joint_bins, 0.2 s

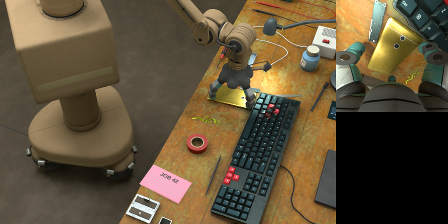R joints 51 64 129 0 90 79, 459 -538 35, 0 0 -100, -65 -76 0, 116, tips 0 -68 120, 59 34 120, -59 34 120. Torso joints 59. Camera -65 -1401 1080, 21 62 -75, 94 -35 -2

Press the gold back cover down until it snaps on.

128 128 128 128 128 128 225 128 128 128 128 128 128 128 128 128 128
